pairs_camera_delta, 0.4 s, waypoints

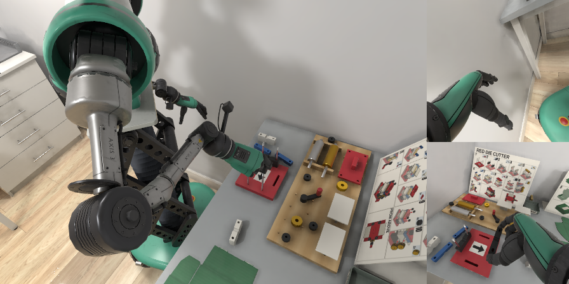R 130 63 819, 32 30 90, 86 32 -41, 44, tips 15 6 124, 15 85 125, 6 45 63, -10 43 56, -22 42 51. L -96 -107 1272, 9 68 72, -97 24 -10, 96, tips 15 12 123, 21 -106 124, 4 -106 125, -13 -107 122, -28 -104 102. Base. Camera 1579, -9 -69 -72

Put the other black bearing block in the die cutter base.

R: position x=+0 y=+8 z=+8 rotation rx=-0.1 ry=+0.0 rz=+0.0 grip=-15 thumb thumb_x=+1 thumb_y=+19 thumb_z=-1 index index_x=+1 index_y=-18 index_z=-1 middle middle_x=+0 middle_y=+0 middle_z=+0 ring ring_x=+0 ring_y=+0 ring_z=+0 little little_x=+1 little_y=+0 little_z=+0
